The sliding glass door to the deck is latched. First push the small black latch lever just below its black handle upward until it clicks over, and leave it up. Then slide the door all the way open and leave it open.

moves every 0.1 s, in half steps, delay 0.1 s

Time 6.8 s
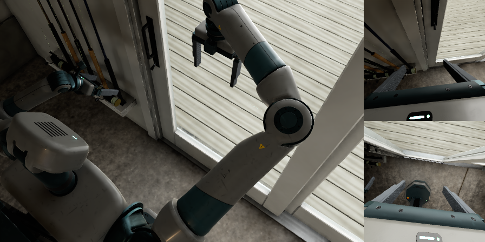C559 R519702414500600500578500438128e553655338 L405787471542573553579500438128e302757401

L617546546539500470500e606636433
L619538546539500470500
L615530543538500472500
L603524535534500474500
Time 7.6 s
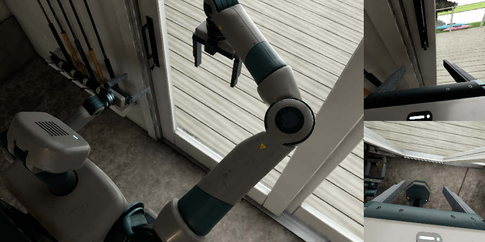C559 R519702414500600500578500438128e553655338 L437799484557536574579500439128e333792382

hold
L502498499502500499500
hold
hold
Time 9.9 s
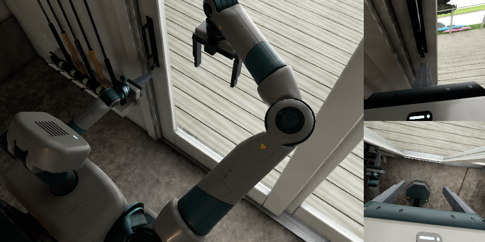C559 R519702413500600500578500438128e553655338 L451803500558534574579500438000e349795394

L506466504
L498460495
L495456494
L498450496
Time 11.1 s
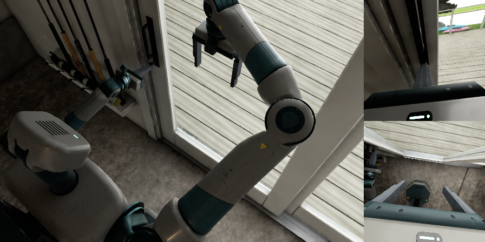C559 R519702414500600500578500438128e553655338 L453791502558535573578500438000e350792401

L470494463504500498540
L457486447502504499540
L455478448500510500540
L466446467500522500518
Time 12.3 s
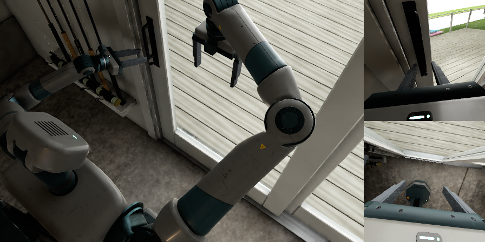C559 R519702413500600500578500438128e553655338 L447765497580534550553500415048e319757422

L544478526
L529486516
hold
hold
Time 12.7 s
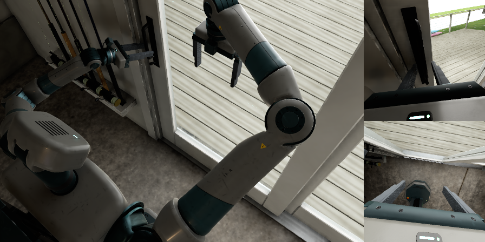C559 R519702414500600500578500438128e553655338 L454762501580534549552500415048e327757428

L501498497500500500460
L501498497500500500460
L501498497500500500460
L499498498500500500484
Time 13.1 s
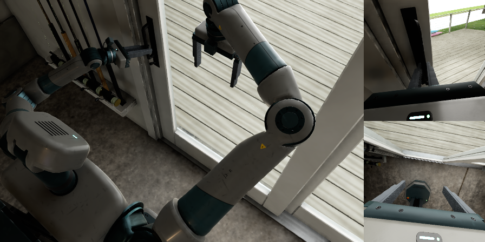C559 R519702413500600500578500438128e553655338 L454762501580534549552500415016e327758428

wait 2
L512498488
L527498477
L549498458500502500500
L574498439500506500500
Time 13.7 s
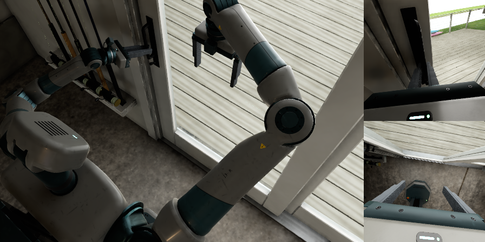C559 R519702414500600500578500438128e553655338 L454762501580534550553500415016e328759428

L604498414499512498500
L629498392499516498500
L649498377499518498500
L657498371499520498500
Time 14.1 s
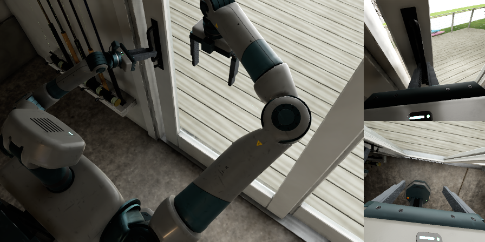C559 R517702414500600499579499438128e554655338 L462762495578535551555501416016e337766427

L652498375499520498500
L642498386499518498500
R493500503 L624498399500514500500
L614498408499512498500
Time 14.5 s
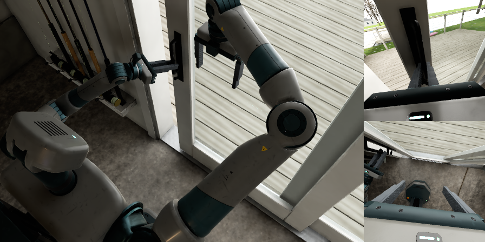C559 R520702412500600500578500438128e554655337 L486762476582535545548500412016e358776426

R494498505 L608498413499510498500
R495498502 L609498410499510498500
L619498403499512498500
L632498393499514498500
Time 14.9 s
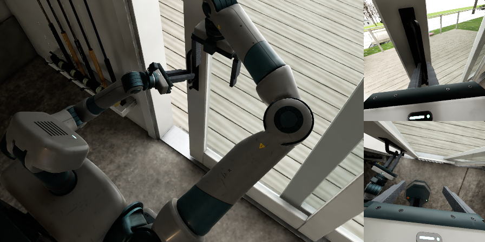C559 R518702414500600499579500438128e553655339 L502762463584535542545500411016e375782423

L643498384499516498500
R513500490 L650498379499518498500
R512500492 L651498378499518498500
R508500494 L645498383499516498500
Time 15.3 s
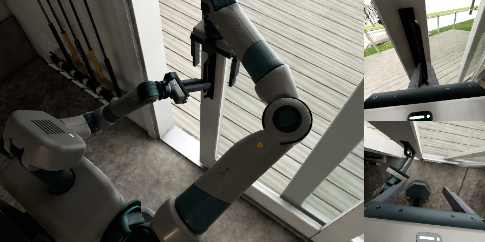C559 R518702414500600500578500438128e553655338 L520762449585535540542500409016e394786416

R503500497 L633498391499514498500
R497498499 L622498400499512498500
L615498405500512500500
R495498502 L611498409500510500500
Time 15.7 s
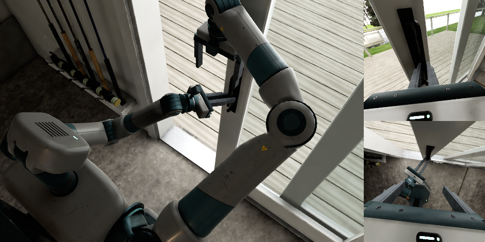C559 R520702413500600500578500438128e554655338 L543761431588534534536500407016e414786408

L614498406500512500500
R502500499 L618498402499512498500e592472455
R506500495 L628498395499514498500e595466453
L633498391e598462450
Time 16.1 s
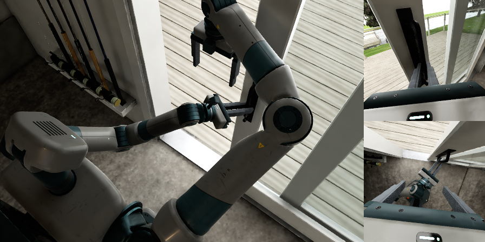C559 R518702414500600500579499438128e553655339 L558761419588535531533500406016e428784400

L638498386500514500500e599458443
L636498387499512498500e597452444
L629498390499514498500e587436474
L616498400499512498500e579422506
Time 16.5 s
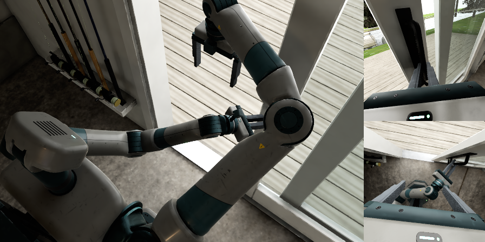C559 R519702413500600500578500438128e553655338 L579761403590535527529500404016e444778390

L598498415500510500500e569418522
L578498428500510500500e561422523
L555498447e547434521
L539498461e534444518
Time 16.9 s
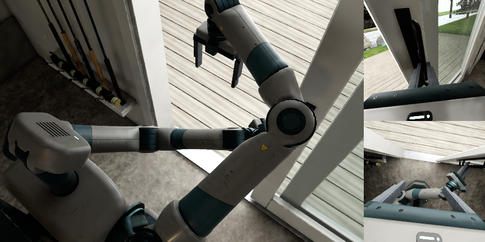C559 R520702413500600500578500438128e553655338 L597761388591534523524500403016e457765391

R496498500 L528498470e527454512
L524498474e524462505
L524498474e523466498
L529498472e524466494
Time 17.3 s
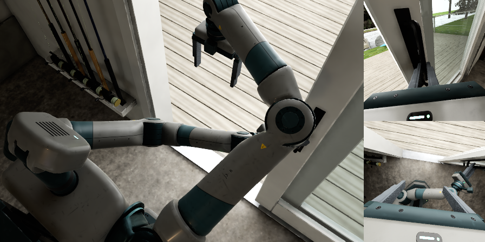C559 R519702414500600500579500438128e553655339 L603762384591534522523500403016e462758393

L527498473
L524498474
L519498478
hold
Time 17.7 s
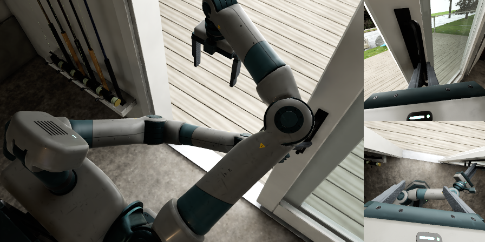C559 R519702414500600500578500438128e553655338 L605762383591534523524500403016e464754393

hold
R498498496 L506498489500504500522
L497496493500504500528
L475494494
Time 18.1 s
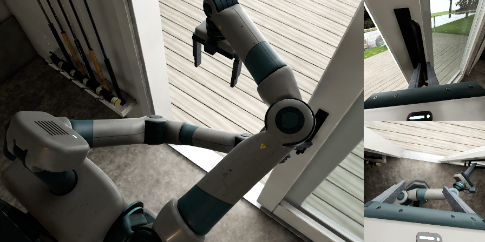C559 R519702413500600500578500438128e553655338 L605761382591534522523500403027e464754392

R496498500 L448484490500502500524
R491498504 L421476480
R489498505 L406470472499500498540
L399470464499500498540e455538527
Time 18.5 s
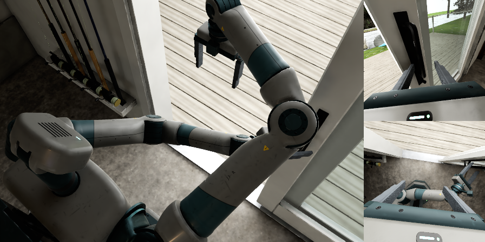C559 R520702413500600500578500438128e553655338 L599760379592535521522500402068e461758395

L402470461500500500531
L418472464
L438478473
L464486483
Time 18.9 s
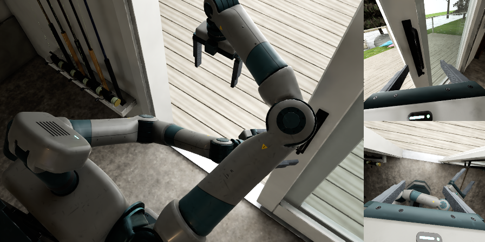C559 R519702413500600500578500438128e553655338 L583755374592534521522500402108e453764399

hold
L493498499
hold
hold
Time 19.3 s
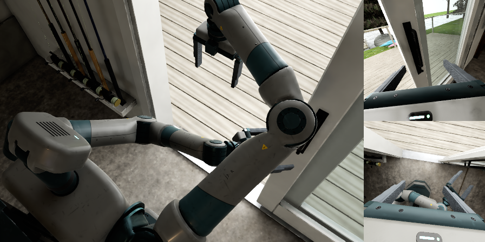C559 R520702413500600500578500438128e553655338 L579754372592534521522500402128e452765399

hold
hold
hold
hold
